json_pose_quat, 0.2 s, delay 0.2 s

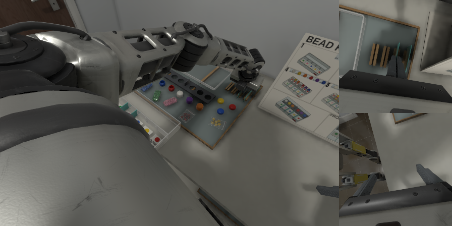R 350 -111 943, -4 50 -86, 100 8 0, 110. L 668 245 836, 41 6 -91, 14 -99 0, 1. Base. Head 50 53. Camera 88 57 1343, 39 46 -80, 77 -64 0
{"right": {"position": [0.350, -0.111, 0.943], "rotation": [0.191, -0.653, -0.711, -0.177], "gripper": 0.110}, "left": {"position": [0.668, 0.245, 0.836], "rotation": [0.016, -0.975, -0.067, -0.212], "gripper": 0.001}, "base": [0.000, 0.000, 0.000], "head": [0.873, 0.921]}

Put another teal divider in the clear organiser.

{"left": {"position": [0.667, 0.245, 0.843], "gripper": 0.000}}
